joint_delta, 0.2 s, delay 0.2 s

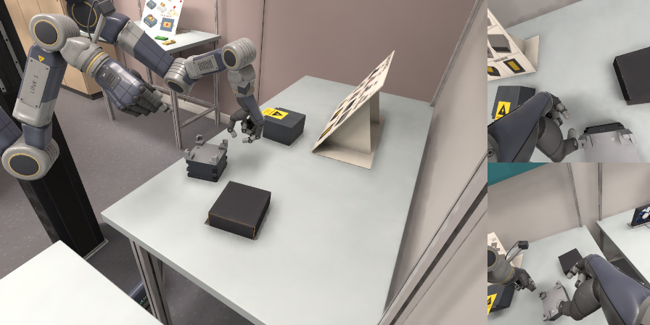R joints -35 33 -7 117 -11 -102 85, 443 84 250, 22 73 -65, 87 -45 -21, 28, tips 15 17 125, 15 77 126, 6 43 74, -10 40 66, -21 39 60. L joints 31 54 -43 72 30 -106 45, 548 261 95, -39 -27 -88, -73 -50 47, 10, tips 18 -30 112, 16 -66 116, 7 -43 75, -10 -41 66, -22 -39 59. Torso joints 611. Base. Camera 914 -360 527, -40 71 -58, 86 50 3

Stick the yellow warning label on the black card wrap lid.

Rt500499500i500501500m500500500r500500500l500500500 L500500500500500500500559t498540512i499460508m500500500r500500500l500500499 B500500500
